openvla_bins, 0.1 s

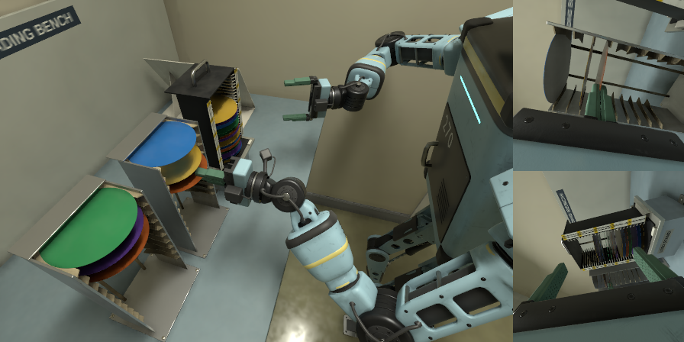R 96 -215 789, -100 8 -1, 5 68 73, 110. L -128 7 595, -95 -20 25, 5 68 73, 0. Base. Camera 694, -4 -68 -73

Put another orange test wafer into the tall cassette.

128 128 128 128 128 128 255 136 130 126 128 128 128 0 128 128 128
